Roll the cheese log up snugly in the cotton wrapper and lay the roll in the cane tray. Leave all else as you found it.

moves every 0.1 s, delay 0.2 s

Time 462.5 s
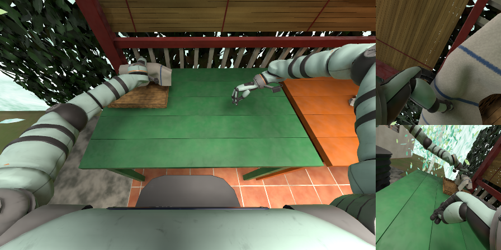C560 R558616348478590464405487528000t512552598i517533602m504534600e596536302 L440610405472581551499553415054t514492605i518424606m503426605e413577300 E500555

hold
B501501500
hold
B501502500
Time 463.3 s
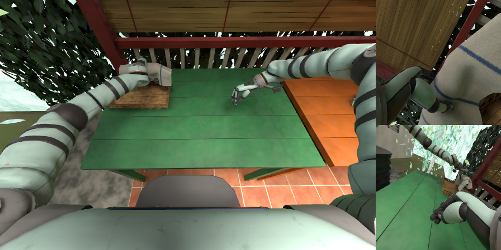C560 R558617348477590464405487528000t512552598i517533602m504534600e595536302 L440610405472581551499553415054t514492605i518424606m503426605e412577300 E500555

B503508500
B503508500
B503509500
B503510500
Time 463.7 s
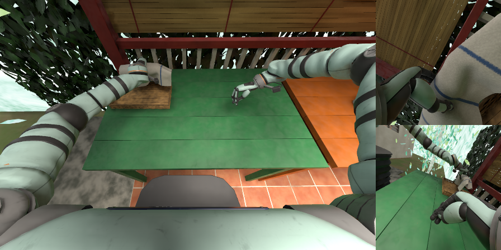C560 R558616348477590464405487528000t512552598i517533602m504534600e596536302 L440610405472581551499553415054t514492605i518424606m503426605e412577300 E500555

B503510500
B503510500
B503510500
B503509500
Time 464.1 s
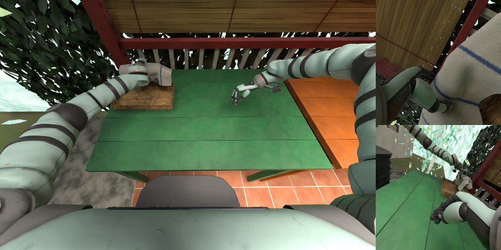C560 R558616348478590464405487528000t512552598i517533602m504534600e596536302 L440610405472581551499553415054t514492605i518424606m503426605e413577300 E500555

B503509500
B503509500
B503508500
B503507500
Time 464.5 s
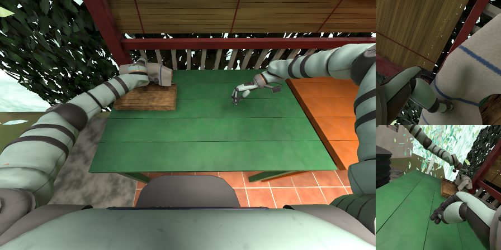C560 R558616348477590464405487528000t512552598i517533602m504534600e596536302 L440610405472581551499553415054t514492605i518424606m503426605e413577300 E500555

B502506500
B502505500
B501504500
B501503500
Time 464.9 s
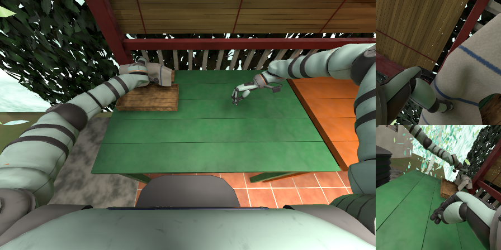C560 R558616348478590464405488528000t512552598i517533602m504534600e596536301 L441611405472581551499553415054t514492605i518424606m503426605e413577300 E500555

hold
hold
hold
hold
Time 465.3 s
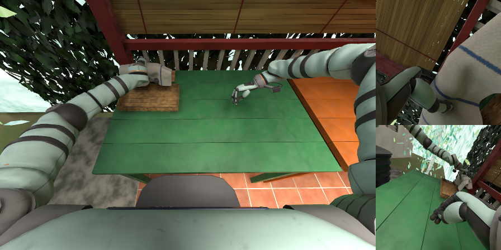C560 R558616348478590464405487528000t512552598i517533602m504534600e596536302 L440610405472581551499553415054t514492605i518424606m503426605e412577300 E500555

hold
hold
hold
hold
hold
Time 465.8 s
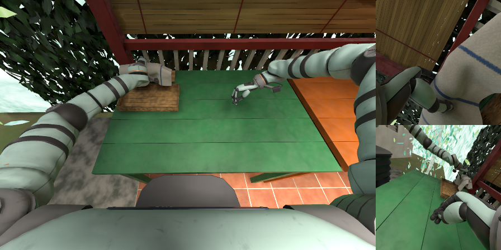C560 R558616348478590464405487528000t512552598i517533602m504534600e595536302 L440610405472581551499553415054t514492605i518424606m503426605e412577300 E500555

hold
hold
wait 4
L500502499500499501500
L501509501500499502500
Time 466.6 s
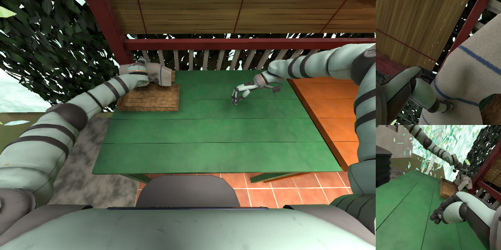C560 R558616348478590464405487528000t512552598i517533602m504534600e595536302 L440610405472581551499553415054t514492605i518424606m503426605e412577300 E500555

L501515502501499503500
L501519502501498503500
L500522501500498503500m501516497
L500522499500498503500
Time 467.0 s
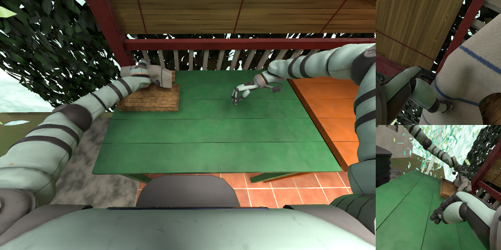C560 R558616348478590464405487528000t512552598i517533602m504534600e595536302 L441615406469580551498553415054t514492605i518424606m503426605e415579301 E500555

L501520498500499503500
L500517498500499502500
L500514496
L501511493
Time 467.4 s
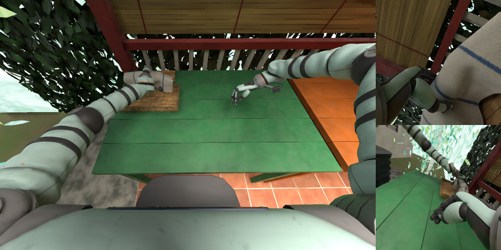C560 R558616348478590464405487528000t512552598i517533602m504534600e595536302 L440626407464579550498552415054t514492605i518425606m503426605e422583301 E500555

L501509491499500500500
L500507490498500500500
L499506488498500500500
L500506487498500500500
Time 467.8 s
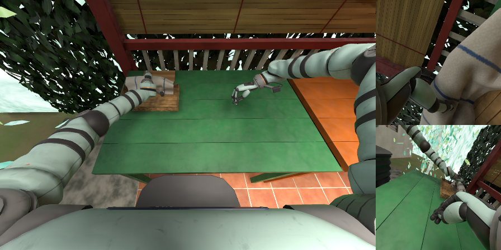C560 R558616348477590464405487528000t512552598i517533602m504534600e595536302 L441633405464579549499552415054t514492605i518424606m504426605e425585300 E500555

L500505487497500501500e496501498
L499504487496500501500e495500498
L500504486497500500500e493502496
L500504485497500500500
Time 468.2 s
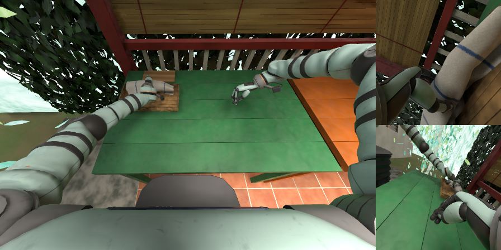C560 R558616348478590464405487528000t512552598i517533602m504534600e595536302 L441637401463581546498548413054t514492605i518424606m504426605e422587298 E500555

L500503485496500500500
L499501486497500500500
L500500487497500500500
L500499489
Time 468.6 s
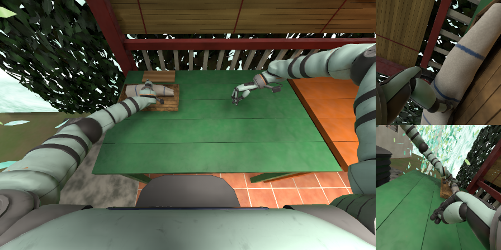C560 R558616348477590464405487528000t512552598i517533602m504534600e595536302 L441640395463583541498544410054t514492605i518424606m504426605e418589295 E500555

L500498493499500500500
hold
L500497498
hold
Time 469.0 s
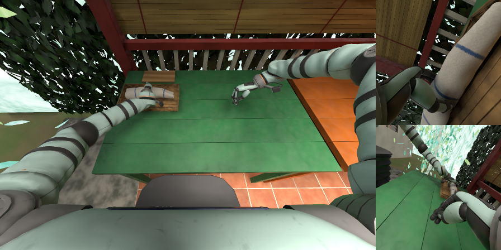C560 R558616348477590464405487528000t512552598i517533602m504534600e595536302 L440641391463585539498541409054t514492605i518424606m504426605e415590293 E500555

hold
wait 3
L500497496499500500500
L500498494497500500500
L499499492495500500500
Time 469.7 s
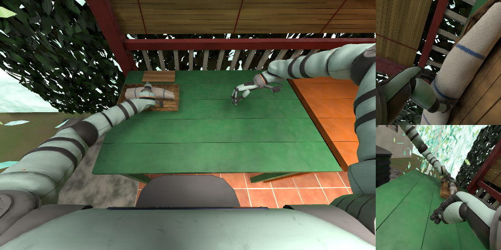C560 R558616348478590464405487528000t512552598i517533602m504534600e595536302 L440641390463585538498540409054t514492605i518424606m504426605e415590293 E500555

L499498491494500500500
L500498491492499500500
L500499491491499500500
L500499492491500500500
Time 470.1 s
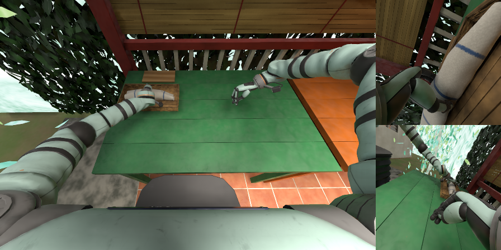C560 R558616348477590464405487528000t512552598i517533602m504534600e595536302 L440641387463588531498533405054t514492605i518424606m504426605e413590293 E500555

L500499493490500500500
L500499494489500500500
L500500495489500500500
L500501497490500500500
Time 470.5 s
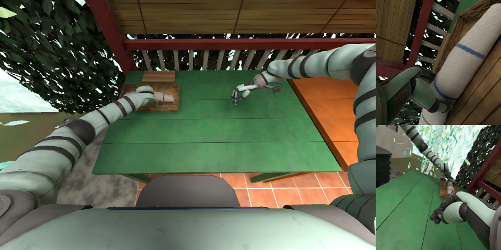C560 R558616348477590464405487528000t512552598i517533602m504534600e595536302 L440642384462591518498519402054t514491605i518424606m503426605e413588294 E500555

L499502497491500500500
L499502497492500500500t502465490i499518499
L499503497493500500500
L499503497495500499500
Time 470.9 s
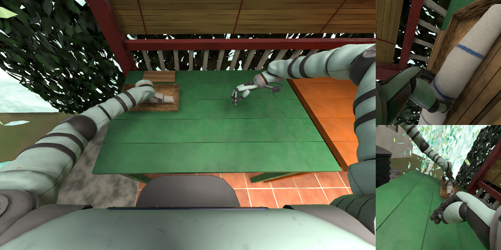C560 R558616348477590464405487528000t512552598i517533602m504534600e595537302 L440642384462592506498505400054t514491605i518424606m503425605e415586297 E500555

hold
L499503498m501518498
hold
hold
hold
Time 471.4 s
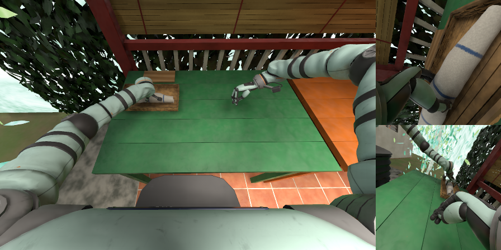C560 R558616348477590464405487528000t512552598i517533602m504534600e595537303 L440642383462593501498501400054t514490605i517423606m502424605e416585298 E500555

L499500498
L499498498
Le501497502
hold
hold
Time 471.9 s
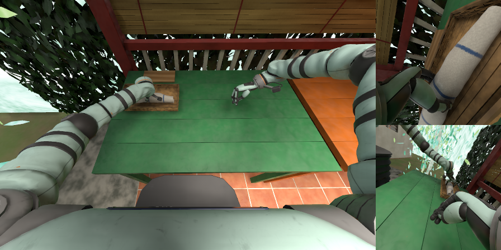C560 R558616348477590464405487528000t512552598i517533602m504534600e595537302 L440641383462593501498500400053t514490605i517423606m502424605e416585298 E500555

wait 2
Lt501467491m501516498
L499498498t500477497i500513501m501511500
L499497498t499499502i500501501m501500501
L499497499t499512501i500493500m501491501
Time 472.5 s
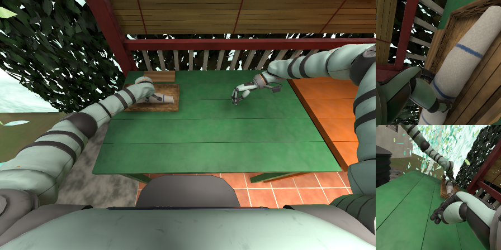C560 R558616348477590464405487528000t512552598i517533602m504534600e595537302 L440641383462593501498500400053t514490605i517423606m502424605e416585298 E500555

Lt498517499i500492499m501490500
Lt499516497i500493499m500491499
Lm500497499
Lt500502499
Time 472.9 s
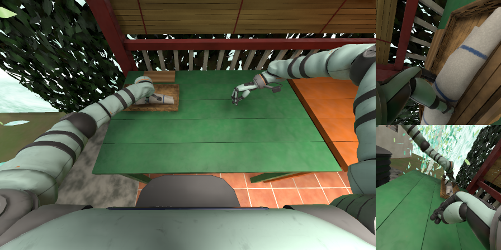C560 R558616348477590464405487528000t512552598i517533602m504534600e595537302 L440641383463593500498500400070t513500606i518417606m503418606e416584298 E500555

Li500501500
Lt500498501
hold
hold
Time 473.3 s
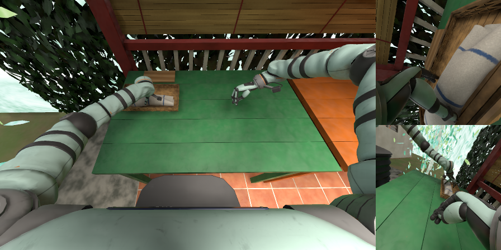C560 R558616348477590464405487528000t512552598i517533602m504534600e595537302 L440641383463593500498500400080t513508604i518414605m503415605e416584298 E500555

hold
L499499499
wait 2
L500499494502500499500t500497500i500503500m500504500
L500500490504500498500t500495500i500505500m500506500
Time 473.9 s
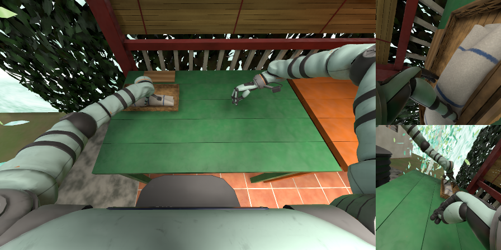C560 R558616348477590464405487528000t512552598i517533602m504534600e595537302 L440641383463593500498500400080t513507604i518415605m503415605e416584298 E500555

L499500490505500498500t500495500i500505500m500506500
L499499491505500498500t500496500i500505500m500506500
L499499494504500498500t500495500i500505500m500505500
L499499497502500498500t500495500i500505500m500505500
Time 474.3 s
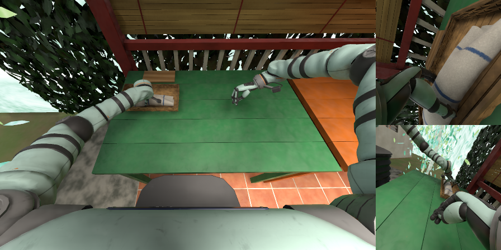C560 R558617348477590464405487528000t512552598i517533602m504534600e595537302 L440641380465593505498505400070t513503605i518420605m503420605e412586295 E500555

Lt500495500i500505500m500505500
Lt500495500i500505500m500505500
Lt500495500i500505500m500505500
Li500505500m500502500
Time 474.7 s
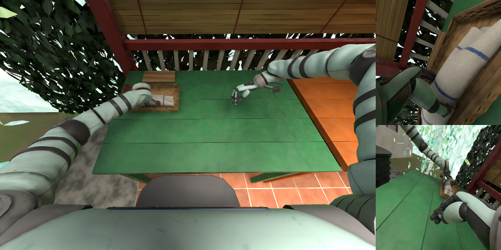C560 R558616348477590464405487528000t512552598i517533602m504534600e595537302 L440642379467594508498508400059t513497605i517425605m503426605e410587293 E500555

Lt500495500m500500501
Lt500499500i500505500
Lt500496500i500503500m500502500
Lt501490500i500507500m500504499
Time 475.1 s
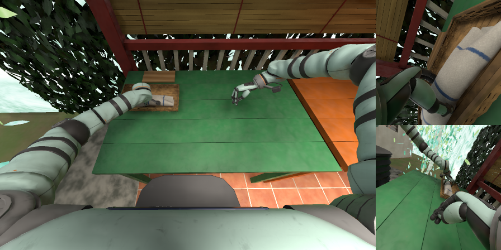C560 R558617348477590464405487528000t512552598i517533602m504534600e595537302 L440642379467594508498508400056t513496604i517426605m503427605e410587293 E500555

Lt501483499i500511500m500506499
Lt501481499i500512500m500507499
L500498498498500499500
L500498499494500500500
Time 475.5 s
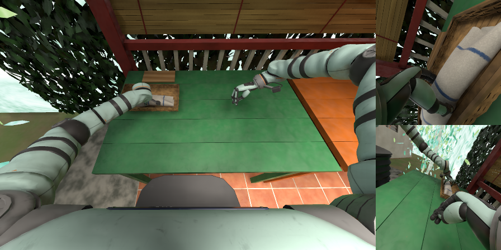C560 R558617348477590464405487528000t512552598i517533602m504534600e595537302 L440642379467594508498508400056t512495604i517427605m503427605e410587293 E500555

L499499499491500500500i500513499
L499499498488500500500
L499499498486500500500
L499499497486500500500
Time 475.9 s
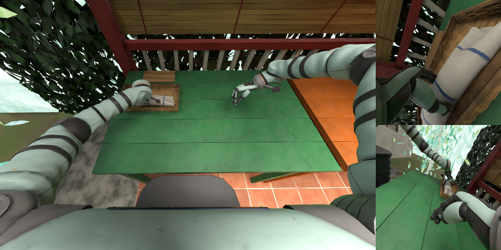C560 R558617348477590464405487528000t512552598i517533602m504534600e595537302 L440641379467594501498501400055t513494605i517426605m503427605e411586295 E500555

L499499496486500500500
L499499496486500500500
L499500496486500501500
L499500495486500501500
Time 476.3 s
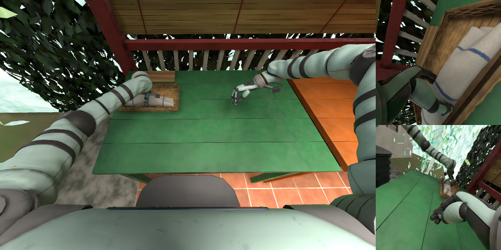C560 R558617348477590464405487528000t512552598i517533602m504534600e595537302 L440641378467593482498480402055t513494605i517427605m503428605e416583299 E500555

L500500494487500500500
L500500495488500500500
L499500496489500500500
L499499495491500500500
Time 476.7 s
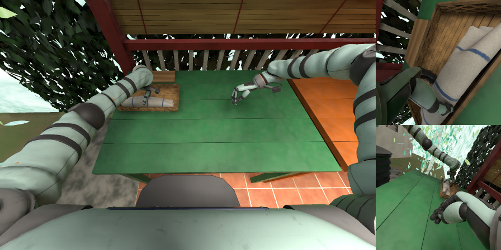C560 R558617348477590464405487528000t512552598i517533602m504534600e595537302 L440641376466587464498461408054t512494605i517427605m503428605e424579303 E500555

L499499495494500500500
L499499496496500500500
hold
hold
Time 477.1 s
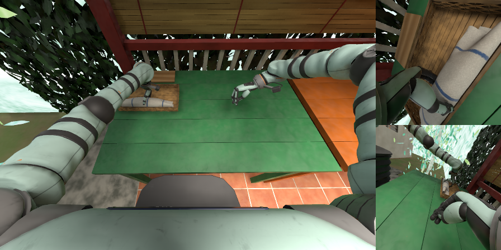C560 R558617348477590464405487528000t512552598i517533602m504534600e595537302 L440641375466582453498449414054t513495605i517427605m503428605e433576306 E500555

hold
Lt500486500i500509501m500503500
Lt500499501i500498502m500494501
Lt500511500i501488501m500487501
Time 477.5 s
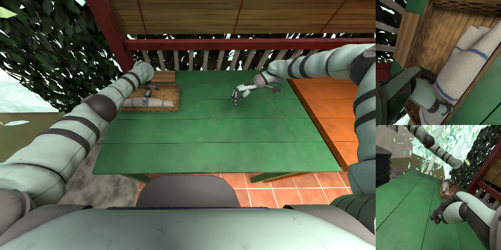C560 R558617348477590464405487528000t512552598i517533602m504534600e595536302 L440641375467581451498448415054t513495605i517427605m503428605e434575307 E500555

Lt500514499m501485500
Lt500513498i500490498
Lt500505499m500496499
hold
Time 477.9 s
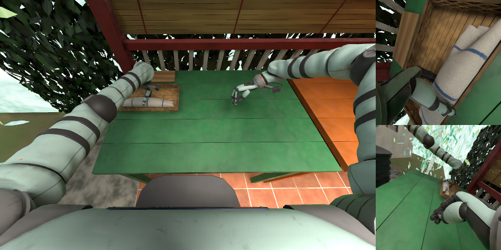C560 R558616348477590464405487528000t512552598i517533602m504534600e595537302 L440641375466581451498448415074t513503605i518417606m503417606e434575307 E500555

hold
hold
L499497498
L499495499501500500500
L500492499502500500500
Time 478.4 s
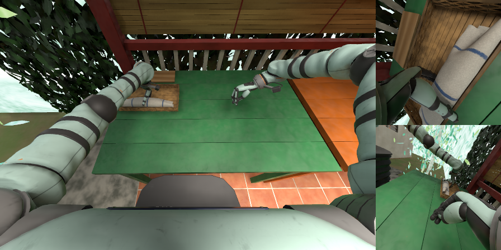C560 R558616348477590464405487528000t512552598i517533602m504534600e595536302 L440641375466581451498448415080t513508604i517413605m503413605e434575307 E500555

L500489498504499500500
L499485497505499499500
L498481497506499498500
L498478497506499497500e477497496
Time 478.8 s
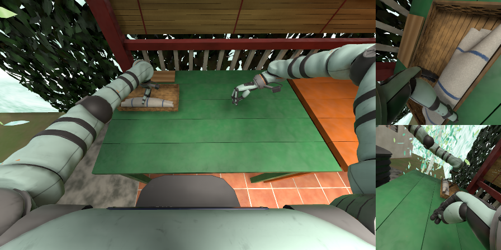C560 R558617348477590464405487528000t512552598i517533602m504534600e595536302 L440638375467583455499451413080t513508604i517413605m503413605e431576306 E500555

L499476495505499497500
L499474493505499497500
L499472490505498497500
L501471487505498497500
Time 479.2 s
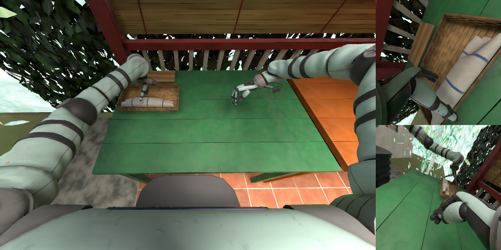C560 R558616348477590464405487528000t512552598i517533602m504534600e595536302 L440628374471588462498460409080t513508604i517413605m503413605e419575304 E500555

L501471483505499496500
L499471481504499495500
L498473480504498495500
L499476479503498496500
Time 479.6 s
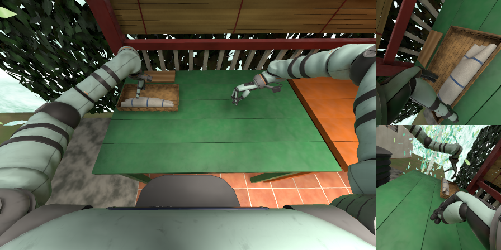C560 R558616348477590464405487528000t512552598i517533602m504534600e595536302 L440617369476592469498468405080t513508604i517412605m503413605e408574300 E500555

L499479479503499496500
L499483481502499496500
L499487484501499497500
L501490488501499498500
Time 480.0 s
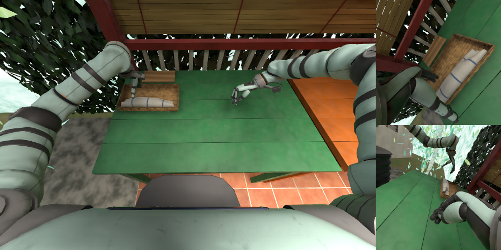C560 R558616348477590464405487528000t512552598i517533602m504534600e595537302 L440607360482595475498474403080t513508604i517412605m503413605e398572294 E500555

L501494492
hold
L500498499
hold
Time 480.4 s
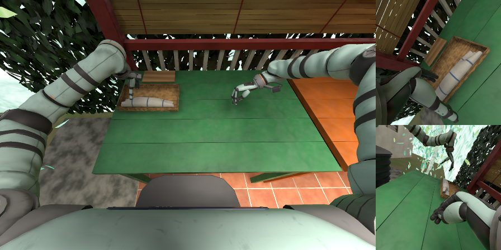C560 R558616348477590464405487528000t512552598i517533602m504534600e595537302 L440604356485596476498476403080t513508604i517412605m503413605e394571292 E500555

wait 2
Rt504514491i498489493m500499500
Rt502494503i501506503m499515506
Rt500460510i503533507m499539508
Rt500447508i501548503m499550505
Rt499447507i500542501m499546505
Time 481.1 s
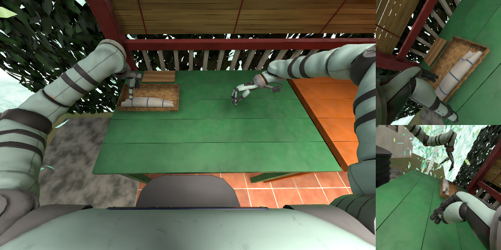C560 R558616348478590464405487528000t512552598i517535603m504535601e595537302 L440604356485596476498475403080t513508604i517412605m503413605e394571292 E500555

Rt501454499i499531497m501528500
Ri499515496m501511498
hold
hold
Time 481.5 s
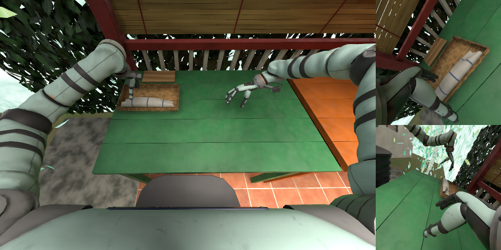C560 R558616348478590464405487528066t512502606i519579607m503581606e595537302 L440604356485596476498475403080t513508604i517412605m503413605e394571292 E500555

Rm500502500
hold
hold
hold
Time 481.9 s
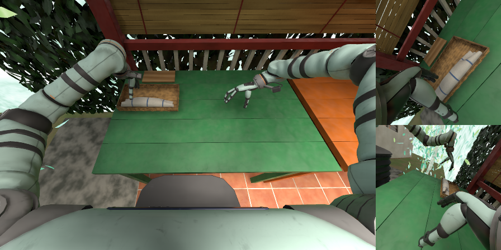C560 R558616348478590464405487528081t513491604i518583606m504587605e595537302 L440604356485596476498475403080t513508604i517412605m503413605e394571292 E500555

hold
hold
hold
hold
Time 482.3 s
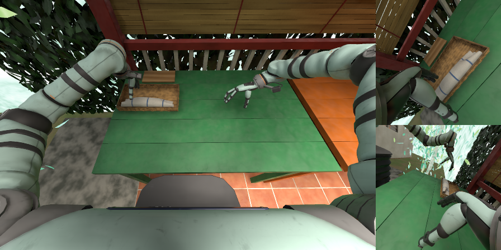C560 R558616348478590464405487528081t513491603i518584606m504588605e595537302 L440604356485596476498475403080t513508604i517412605m503413605e394571292 E500555

hold
hold
hold
hold
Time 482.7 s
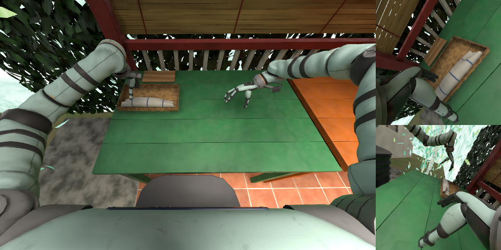C560 R558616348478590464405487528081t513491603i518584606m504588605e595537302 L440604356485596476498475403080t513508604i517412605m503413605e394571292 E500555

done
